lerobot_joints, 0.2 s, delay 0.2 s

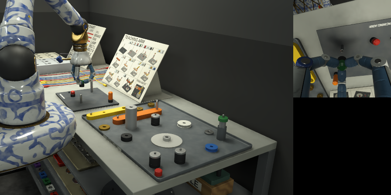R joints -75 36 -33 104 25 48 -23, 360 347 101, 0 -1 -100, 61 79 -1, 15, tips 0 -15 131, 13 7 132, -13 7 132. Torso joints 588. Base. Camera -49 -956 499, 47 82 -32, 87 -49 3
{"j1.pos": -74.9, "j2.pos": 35.8, "j3.pos": -33.4, "j4.pos": 103.8, "j5.pos": 24.9, "j6.pos": 48.4, "j7.pos": -22.9, "grip.pos": 10, "thumb_x.pos": 0.0, "thumb_y.pos": -15.4, "thumb_z.pos": 131.1, "index_x.pos": 13.4, "index_y.pos": 7.2, "index_z.pos": 131.5, "middle_x.pos": -13.4, "middle_y.pos": 7.2, "middle_z.pos": 131.6, "t1.pos": 588.5, "forward.pos": 0.0, "left.pos": 0.0, "turn_left.pos": 0.0}

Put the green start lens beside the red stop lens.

{"j1.pos": -77.4, "j2.pos": 48.4, "j3.pos": -31.2, "j4.pos": 81.4, "j5.pos": 27.1, "j6.pos": 58.0, "j7.pos": -16.2, "grip.pos": 0, "thumb_x.pos": 0.0, "thumb_y.pos": -4.4, "thumb_z.pos": 123.4, "index_x.pos": -3.0, "index_y.pos": -2.1, "index_z.pos": 117.7, "middle_x.pos": 3.0, "middle_y.pos": -1.0, "middle_z.pos": 117.8, "t1.pos": 588.0, "forward.pos": 0.0, "left.pos": 0.0, "turn_left.pos": 0.0}
